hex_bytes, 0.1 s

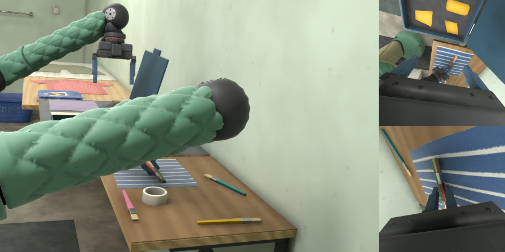R -65 453 1236, 60 77 24, -71 64 -29, 16. L -228 224 1416, 7 98 -20, 94 0 33, 110. Camera 476, 3 24 97, 99 -11 0

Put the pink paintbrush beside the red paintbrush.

7F88087F8800800800D9C7FF805802800800800000
